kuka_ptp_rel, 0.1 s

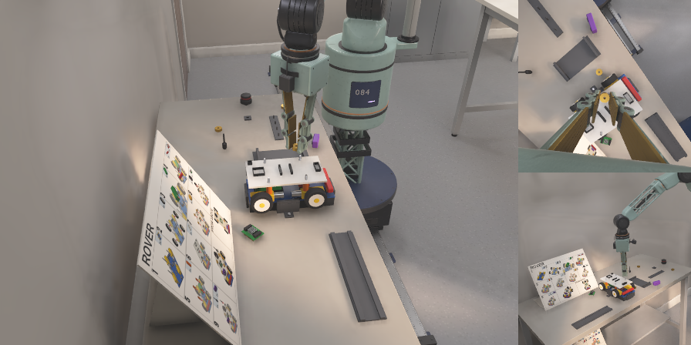R joints 27 42 85 -1 53 -162, 806 -396 147, -1 -1 -100, 70 71 -1, 23. Torso joints 104. Base. Camera 1847 -574 798, -81 6 -58, 9 100 -3

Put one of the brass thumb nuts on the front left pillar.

PTP_REL {A1 -0.05, A2 0.01, A3 0.04, A4 0.03, A5 -0.07, A6 0.04}
GRIP(10.8)
